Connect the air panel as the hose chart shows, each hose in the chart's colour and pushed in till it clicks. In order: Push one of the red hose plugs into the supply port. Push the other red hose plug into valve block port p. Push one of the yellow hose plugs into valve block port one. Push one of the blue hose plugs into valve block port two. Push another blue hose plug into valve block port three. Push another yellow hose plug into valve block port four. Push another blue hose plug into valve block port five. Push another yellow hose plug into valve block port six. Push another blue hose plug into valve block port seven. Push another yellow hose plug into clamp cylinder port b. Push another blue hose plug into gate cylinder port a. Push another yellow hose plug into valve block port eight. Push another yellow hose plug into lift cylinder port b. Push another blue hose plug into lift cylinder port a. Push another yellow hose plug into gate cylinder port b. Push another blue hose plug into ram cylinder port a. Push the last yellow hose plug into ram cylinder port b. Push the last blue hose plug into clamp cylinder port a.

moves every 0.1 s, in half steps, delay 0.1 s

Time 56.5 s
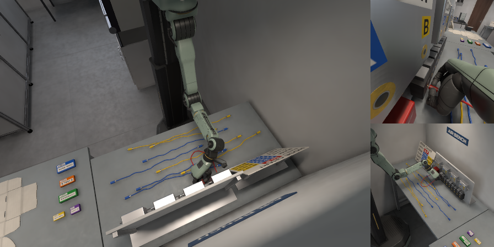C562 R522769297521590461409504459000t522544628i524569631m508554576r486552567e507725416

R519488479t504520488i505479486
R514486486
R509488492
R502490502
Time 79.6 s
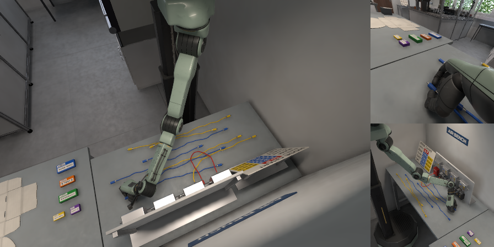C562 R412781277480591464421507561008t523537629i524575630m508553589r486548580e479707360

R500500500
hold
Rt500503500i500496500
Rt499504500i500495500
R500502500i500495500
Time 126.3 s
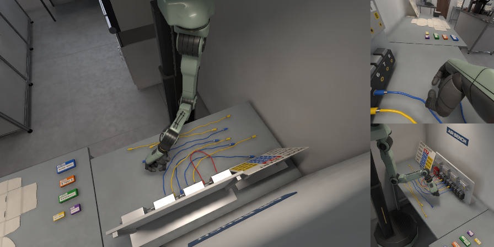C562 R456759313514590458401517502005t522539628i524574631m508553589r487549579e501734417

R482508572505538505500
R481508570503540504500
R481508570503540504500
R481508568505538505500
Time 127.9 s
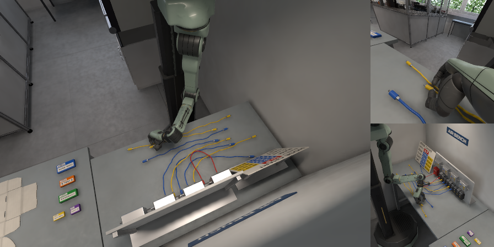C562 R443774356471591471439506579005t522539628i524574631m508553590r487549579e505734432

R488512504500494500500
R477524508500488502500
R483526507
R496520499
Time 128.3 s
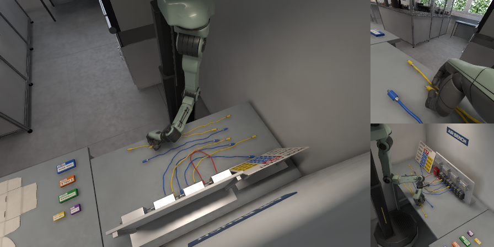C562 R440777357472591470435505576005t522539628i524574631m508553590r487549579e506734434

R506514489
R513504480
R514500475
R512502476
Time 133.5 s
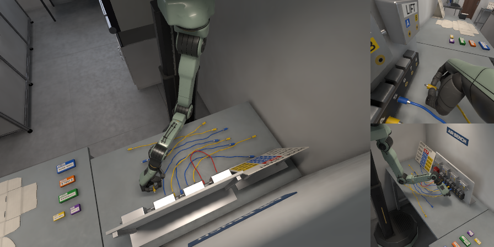C562 R454763285531589465407520468000t523544628i525568630m508554576r487551568e493730398

R510518474498486498500
R503504495498496498500
Rt502521488
Rt502517491i503484490m500500499r500501499
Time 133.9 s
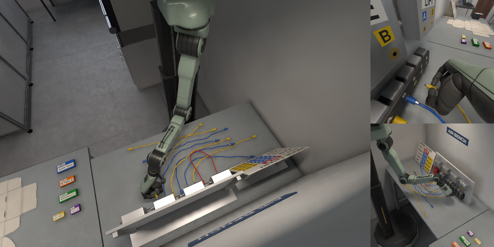C562 R456766280535588468411521459000t523544628i525568630m508554576r487551568e491728393

Rt501512494i502487493m500501498r500501498
Rt500509496i501491495
Ri502491495m500501500
R500500500m500500501r500500501
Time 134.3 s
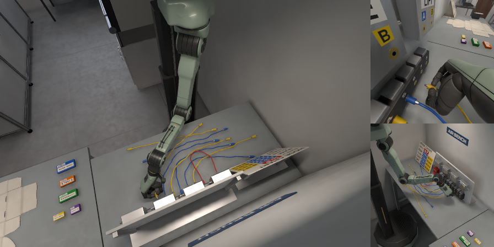C562 R456766280535588467411521459000t523543628i524568630m508555574r487552566e491729394

R506510487
R513524469498500500500
R513522467t501510495i502490494m500499501
R510512476t501512494i502488493
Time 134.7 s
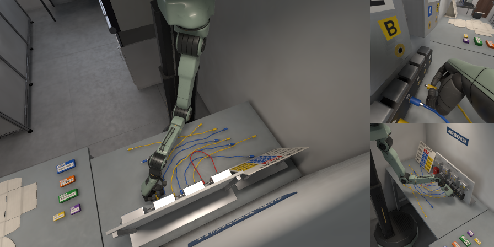C562 R458770276536587467411521459000t523543628i525568630m508555575r486552567e491728392

R507502483t501514493i502486492r500499500
R506498487
R506498489t502515493i503485492
R506498489t502515492i503485491
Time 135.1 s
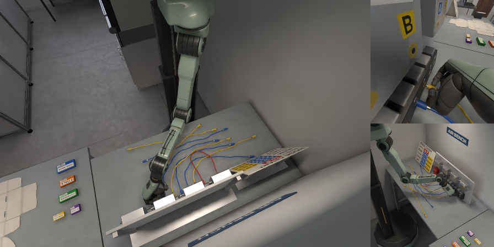C562 R459770272535588467411520459000t522543628i524568630m508554576r486552567e491727389

R506496487t503517491i504483490
R508492487t504519489i503480487
R508488488t505521488i502479486
R509484490t507521487
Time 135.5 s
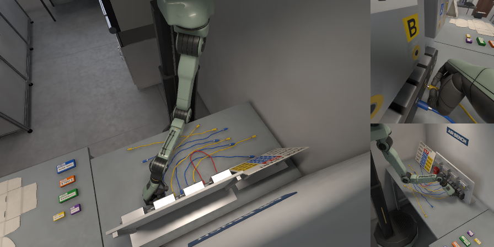C562 R460770272535588467411521459000t520544628i524568631m508554576r486552567e491726388

R509486490
Rt506521488i505478485
hold
hold
R510490486
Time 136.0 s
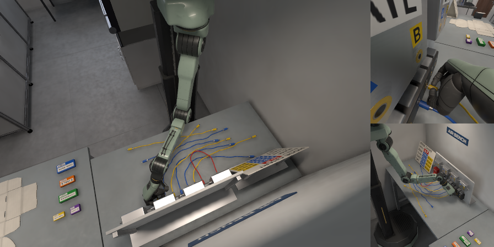C562 R460769271535588467411521460000t521544628i524569631m508554576r486552567e491726387

R513488482
R515488479
R516490477
R517490479
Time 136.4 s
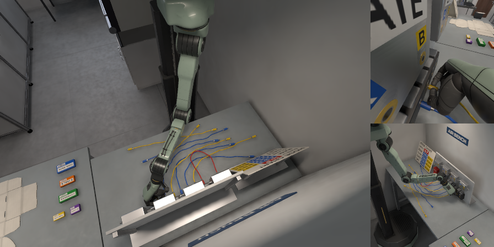C562 R461768270535588467411521460000t520545628i524569632m508554576r486552567e491726386

R513488484
R507490491
R504492497
R498492502t505521487
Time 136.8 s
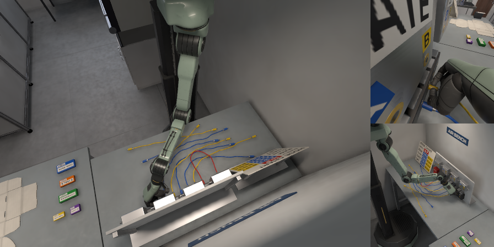C562 R461768270535588467411521460000t520545628i524569632m508554576r486552567e491726386

R497494505
R499494504
hold
hold
Rt502511494i502488493
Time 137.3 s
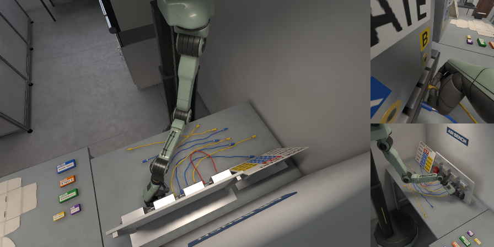C562 R461768270535588467411521459000t521545628i524569632m508554576r486552567e491726386

Rt500501500i500499500
Rt500499500i500501500
hold
Rt500499499i500501499
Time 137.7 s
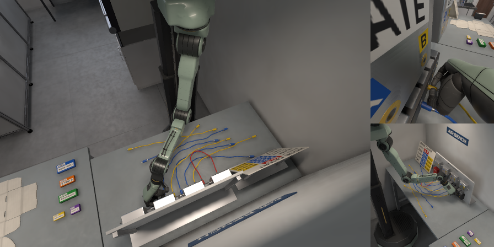C562 R461767270535587467411520459000t521544629i524570632m508554576r486552567e491726387

Rt500498500
Rt500495500i499505500m500500501r500500501
Rt501496500i500504499m500499506r500498506
Ri500503499m500498509r500497508
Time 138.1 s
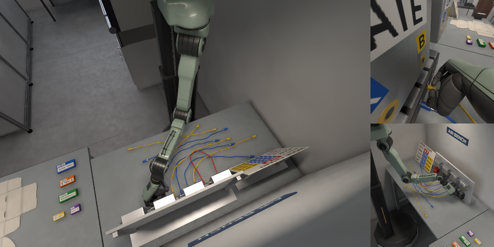C562 R461767270535587467411520459004t521541628i524573632m508554576r486551567e491726387

Rt501499500i500500499m500498509r500498509
R497492505m500500507r500499507
R491480508m500501505
R487472516m500500503
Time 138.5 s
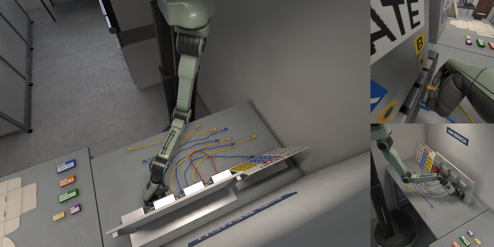C562 R460766271535587467411520459005t522539628i524574631m508552587r487549578e491726387

R483470529m500500502r500500501
R477472546r500500501
R470476564
R472484565502508500500
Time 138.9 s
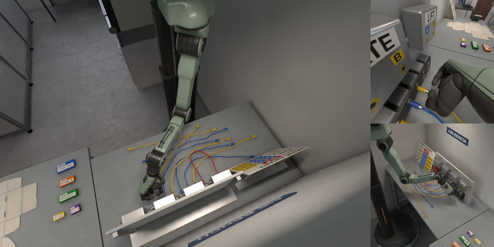C562 R456760279535587466411520459005t522539628i524574631m508552589r487548579e491727391

R477492559502522502500
R482500550503532504500
R484504547503536504500
R484506547503536504500
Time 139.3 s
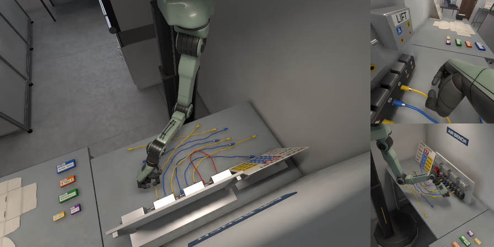C562 R450758292527588462405519476005t522539628i524574631m508552589r487548580e493730400

R484506547503536504500
R484506547505536503500
R484508547505536503500
R485506545503536506500
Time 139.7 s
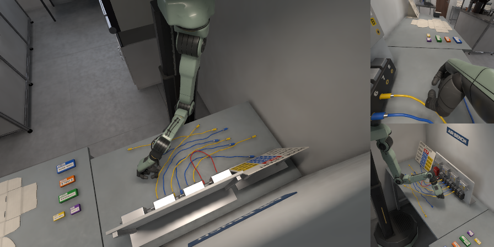C562 R446759302514589458401517503005t522539628i524574631m508552589r487548580e496732406

R485506545503538506500
R485508545505538503500
R485508543505536503500
R486508539505536505500
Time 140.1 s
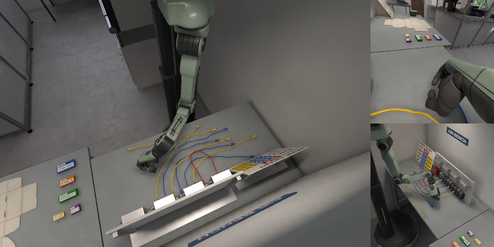C562 R442761312499591458406514531005t522539628i524574631m508552589r487548580e498733409

R488510535503536506500
R488512535503536504500
R488514535505536503500
R486520535505536503500
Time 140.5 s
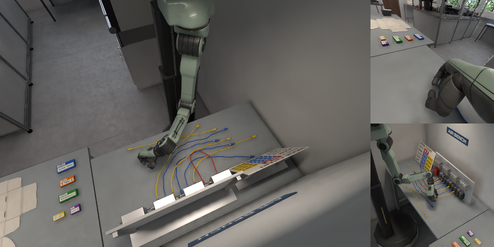C562 R438763321485591461417510555005t522539628i524574631m508552589r487548580e498733409

R486532537503536504500
R488538535503536504500
R490542528505536503500
R493534517503528504500
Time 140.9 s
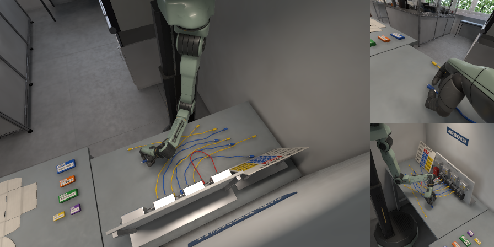C562 R435770329473591469435507576005t522539628i524574631m508552589r487548580e498732407

hold
R500502500
R502498500502500500500
hold
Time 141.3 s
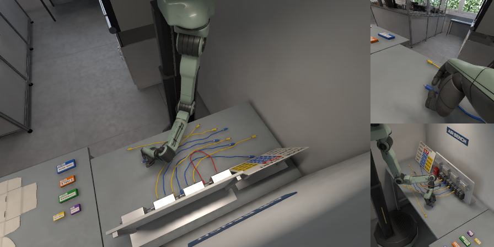C562 R434774331469591472442505582005t522539628i524574631m508552589r487548580e497732405

R500500500
R492508503500498500500
R481520507500494500500
R481526509
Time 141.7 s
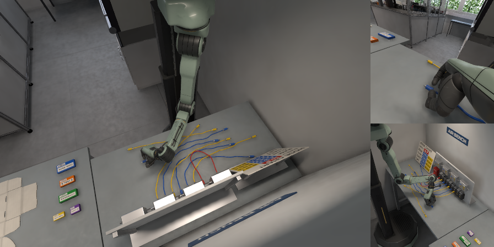C562 R433775331470591473442505581005t522539628i524574631m508552589r487548580e497732405

R491526506
R498522500498498500500
R502518500
R502510502500500500500
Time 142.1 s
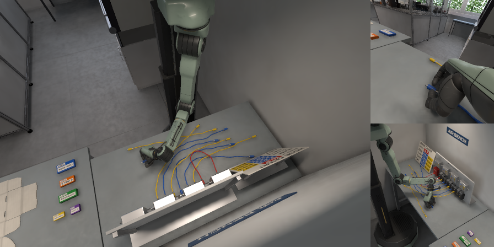C562 R431780332470591471440505580005t522539628i524574631m508552589r487548580e497732407

R500504500
hold
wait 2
Rt500503500i500497500
Rt501504500i501495500
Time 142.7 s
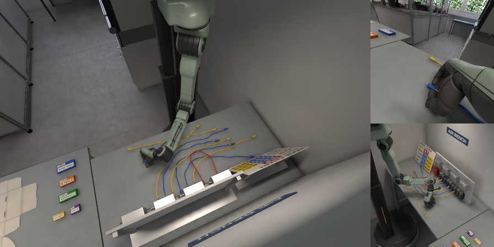C562 R431781332470591472440505580005t522539628i524574630m508552589r487548580e497732407

hold
Rt500499500i500500501
Rt501507496i501493496m500500499r500500498
Rt502515491i503486491m500500496r500500496
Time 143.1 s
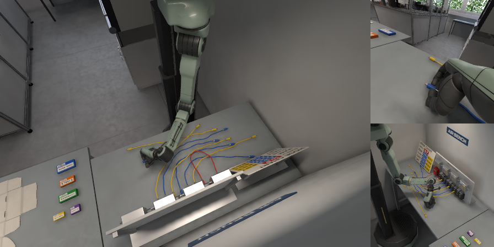C562 R431781332470591472440505580002t522541629i524571631m508552589r487548580e497732407

Rt503522488i504480487
Rt502518491i503484490m500500496r500500496
R500486500500494500500t502514494i502486493m500500496r500500497
R500462500500484498500t501510496i501489495m500500496r500500497
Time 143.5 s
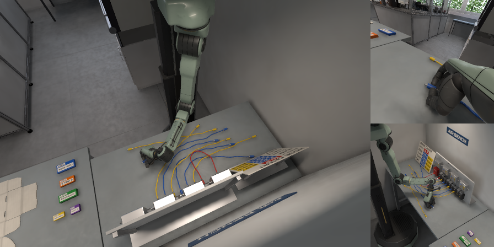C562 R431781332471591472440505579000t522544627i525569630m508552585r487549575e497732407

R498448490497474496500t501507497i499491496m500500496r500501497
R500446478497468496500t502508496m500500496r500501497
R502456463497466496500m500500496r500501497
R502472451497464496500m500500496r500501497
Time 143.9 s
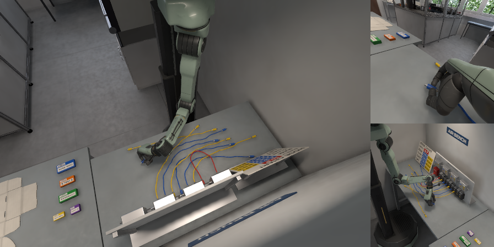C562 R432770328480592465425508565000t522544628i524569630m508552579r487550571e498733410

R505484442497464496500m500501497r500501497
R506490436497464496500t502509495i502491494r500501498
R508492436497464496500t502512494i502489493m500502499r500502498
R510490441497464496500t503514493i503487492r500501499
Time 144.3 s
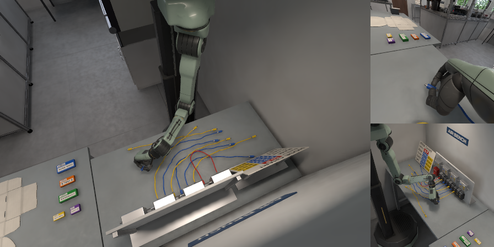C562 R433767315493591460410511542000t522544628i524569630m508553576r487551568e496732407

R511488443495464497500t502516491i503485490
R510486441495464495500t503518490i504483489
R514486441497464494500t503520488i502481487
R516484439497464496500
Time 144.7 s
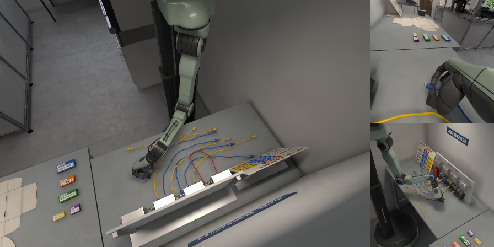C562 R436764302507591459402515516000t522544628i526569630m508555576r487552567e494731403

R516488440497464496500t504521488i504479487
R518490440495464495500
R519496442495464495500
R519502442497464496500
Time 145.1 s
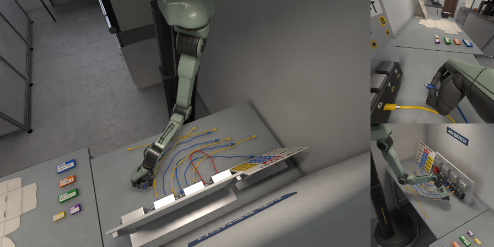C562 R441762288522589461402518488000t522544628i525568631m508555576r487552567e491729396

R517512444497464496500
R517526446497464494500
R514526461497472494500
R507512483
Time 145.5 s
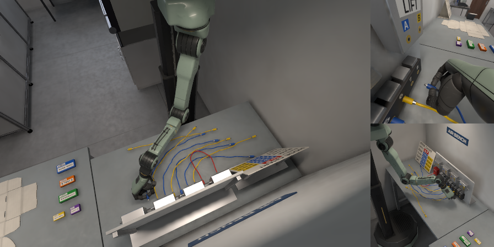C562 R445766277534588468410521462000t522544628i525568631m508555576r487552567e487726389

hold
Rt504520489i504481487
Rt504516492i503484490m500500499r500501499
R500502500t503512494i502488493m500500498
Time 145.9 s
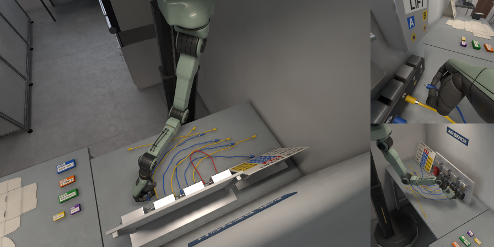C562 R446766276536588468411521459000t522544628i524568631m508555576r487552567e486725387

Rt503510496i502490495m500500499
R500502500
R500502500m500500501r500499501
hold
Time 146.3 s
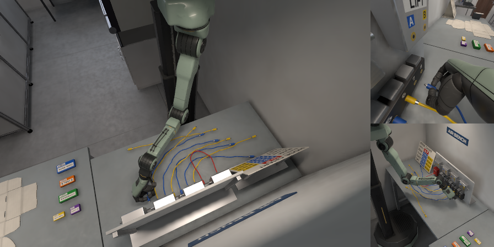C562 R446767275536588468411521459000t523544629i525568631m508555574r486553566e486726388

hold
R508510485
R515520469
R513516469498500502500
R509506478t502512494i503488493
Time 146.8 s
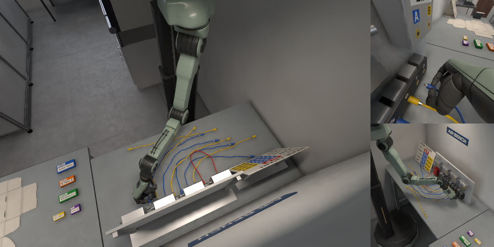C562 R448769272536588468411521459000t523544629i525568631m508555575r487552567e486725385

R506500487i502489493
R506498489t501510495i501490494
R506498489
R506498489t502510495
